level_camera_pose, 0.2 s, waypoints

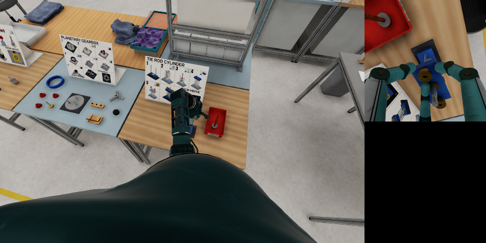R 55 762 450, 1 100 0, -93 1 -36, 41, tips 0 -29 152, 25 14 152, -25 14 152. Base. Camera 1720, 0 87 50, 100 0 0
R514691362501600500407501464041t500500500i500500500m500500500 B500500500

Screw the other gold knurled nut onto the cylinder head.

R514691362501600500406501465041m499500500
